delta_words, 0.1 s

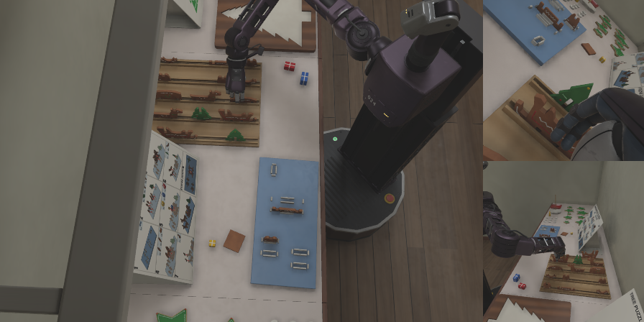R 1 1395 793, 0 100 -1, -3 -1 -100, 20, tips 13 23 105, 20 55 106, 5 55 105, -8 34 56, -18 32 50. Base. Camera 1485, 0 93 37, 100 0 0

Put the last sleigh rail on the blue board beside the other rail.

R left 20 down 2 away 53 ccw 1 open 1t500500500i500501500m500500500r500500500l500500500 B500500500
